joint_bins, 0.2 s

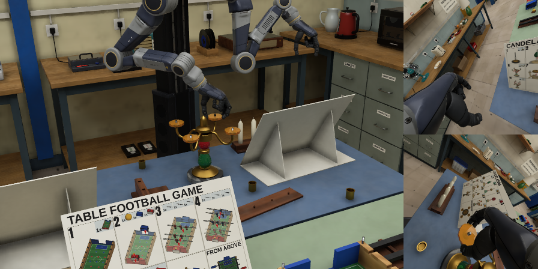R joints -22 -37 12 125 34 -61 -47, 246 -113 212, 0 1 -100, 61 79 0, 49, tips 15 14 124, 24 78 126, 6 77 125, -10 43 56, -22 42 50. L joints -11 12 68 134 8 -106 -27, 303 400 367, 1 0 -100, -88 -47 0, 43, tips 15 -7 124, 15 -87 126, 6 -44 74, -10 -40 66, -21 -39 60. Torso joints 835. Base. Camera 1359 -1270 811, -66 64 -39, 71 71 -3

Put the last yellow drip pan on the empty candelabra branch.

128 128 128 128 128 128 128 148 127 116 129 129 135 128 128 135 129 128 128 128 128 128 128 128 128 128 128 128 128 128 114 128 128 128 128 128 128 128 128 128 128 128 128 128 128 128 128 128 128 128
